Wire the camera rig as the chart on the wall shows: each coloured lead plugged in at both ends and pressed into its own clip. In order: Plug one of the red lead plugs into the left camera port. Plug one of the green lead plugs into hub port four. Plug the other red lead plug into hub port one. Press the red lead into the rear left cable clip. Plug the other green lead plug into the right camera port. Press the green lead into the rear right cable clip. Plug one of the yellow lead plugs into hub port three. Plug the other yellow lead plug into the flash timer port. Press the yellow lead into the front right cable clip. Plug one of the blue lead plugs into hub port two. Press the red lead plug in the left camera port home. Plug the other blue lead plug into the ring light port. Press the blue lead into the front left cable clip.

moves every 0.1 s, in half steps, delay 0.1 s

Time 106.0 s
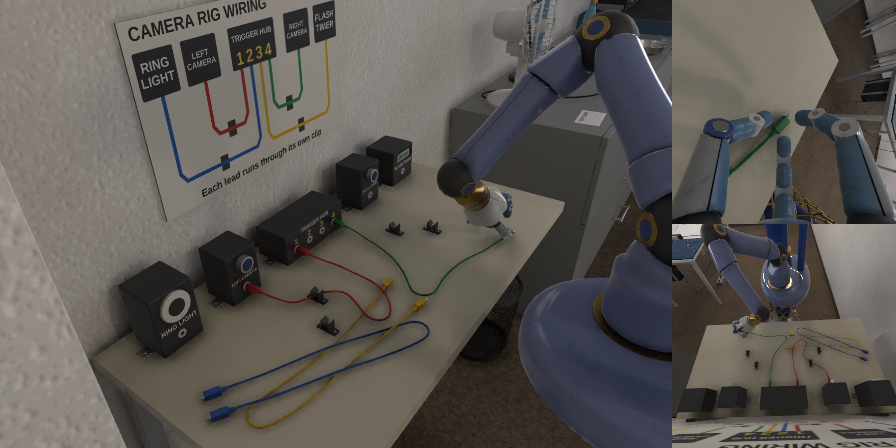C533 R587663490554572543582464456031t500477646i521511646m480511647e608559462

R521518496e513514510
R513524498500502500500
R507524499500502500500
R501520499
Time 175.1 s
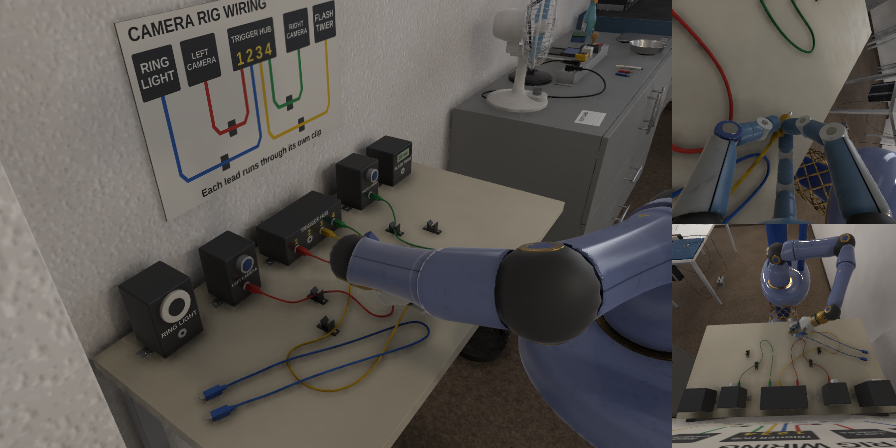C533 R532663434549572549587465465006t500487644i506504642m489509645e546586342

hold
R517496522
R534490545i501499500m508489494
R549488565m507489494
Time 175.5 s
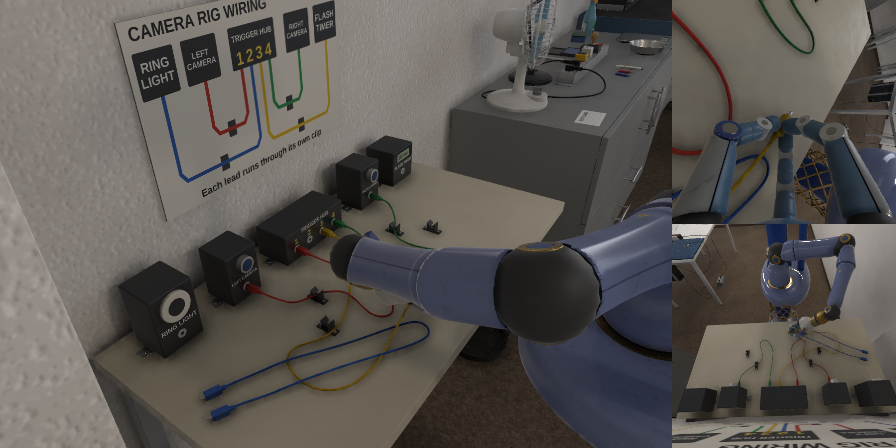C533 R533662435549572549587464465006t500487644i506504642m489509646e545586342

R559486577
R563486587
R566486593t500509495i497499498m510488492
R565488597501494499500t500510495i496498498m511487491
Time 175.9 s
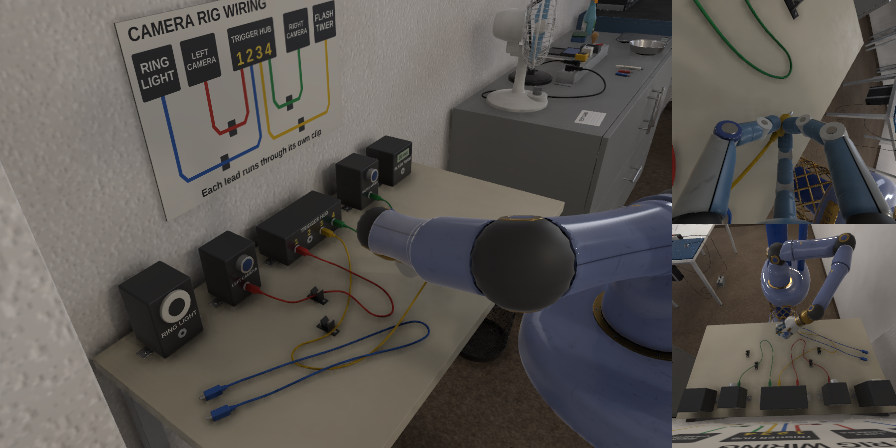C533 R545660451549572549587464465007t500487645i507503642m489508646e541582350

R562490597501486499500t500511494i495497497m512486490
R559494597504472499500m513485490
R556498597506460497500
R555500593506452497500i497498498m512485490
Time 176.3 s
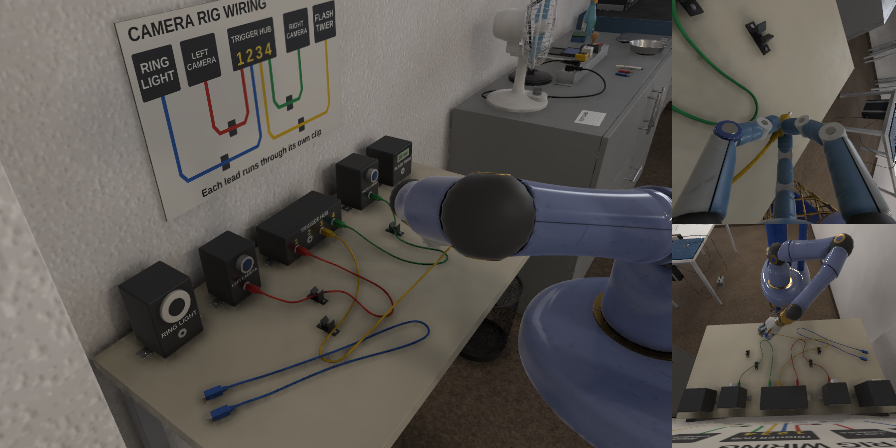C533 R558658472545571554589464473005t500487644i505502642m489508645e536577365

R553498591507448499500
R552498590507446499500i499499499
R548498591507444499500e554416668
R539498594507442501500e567436672
